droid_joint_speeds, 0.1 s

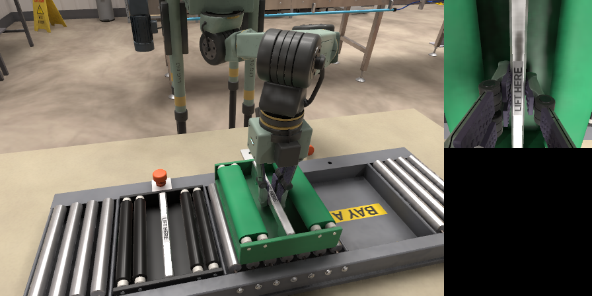R joints -30 103 82 67 81 103 142, 842 -43 922, 0 0 -100, 0 -100 0, 14. Torso joints 577. Base. Camera 1212 -212 1307, -79 17 -58, 21 98 1

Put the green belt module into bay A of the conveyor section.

[0.02, 0.08, -0.04, -0.06, -0.04, 0.07, 0.02, 1.00, 0.000, 0.000, 0.000, 0.00]
